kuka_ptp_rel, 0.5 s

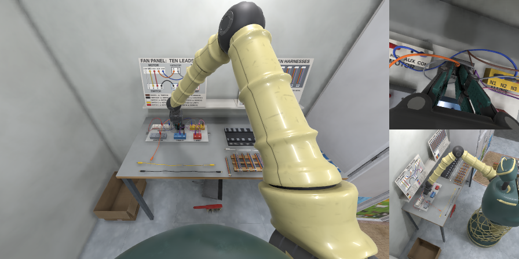R joints 128 7 19 93 -59 -31 73, 872 -143 53, 31 -10 -94, -32 -95 0, 17. Torso joints 580. Base. Head -18 40. Camera 131 -27 638, 73 -24 -64, -31 -95 0

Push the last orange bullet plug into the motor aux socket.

PTP_REL {A1 4.21, A2 1.31, A3 1.73, A4 3.07, A5 0.22, A6 -2.62, A7 0.17}
GRIP(17.3)
SET_torso({t1 1.3})
